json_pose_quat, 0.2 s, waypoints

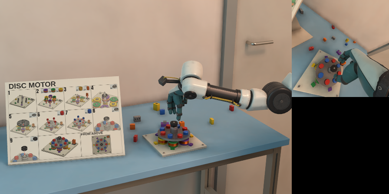R 610 -288 123, 2 0 -100, 30 -95 1, 47, tips 15 16 124, 23 78 125, 6 78 126, -10 41 66, -21 39 60. Base. Camera 699 1291 781, 1 -94 -35, -100 -1 -1
{"arm": {"position": [0.610, -0.288, 0.123], "rotation": [0.002, 0.988, 0.153, 0.009], "gripper": 0.047, "thumb": [0.015, 0.016, 0.124], "index": [0.023, 0.078, 0.125], "middle": [0.006, 0.078, 0.126], "ring": [-0.010, 0.041, 0.066], "little": [-0.021, 0.039, 0.060]}, "base": [0.000, 0.000, 0.000]}

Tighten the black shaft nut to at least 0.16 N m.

{"arm": {"position": [0.510, -0.290, 0.203], "rotation": [0.001, 0.989, 0.149, 0.007], "gripper": 0.096, "thumb": [0.015, -0.012, 0.123], "index": [0.023, 0.106, 0.124], "middle": [0.006, 0.106, 0.126], "ring": [-0.010, 0.041, 0.065], "little": [-0.022, 0.039, 0.059]}, "base": [-0.001, 0.000, 0.000]}
